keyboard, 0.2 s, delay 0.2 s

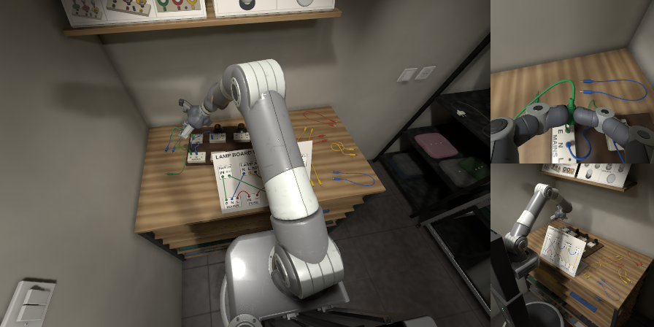R -302 675 661, -72 69 -1, 6 9 99, 4, tips 0 -16 158, 30 124 158, 0 12 160, -30 124 158. Base. Head -9 55. Camera 876, 0 82 57, 100 0 0

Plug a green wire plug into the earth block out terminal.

> d6 f26 w30 i1 q3 j2 x4
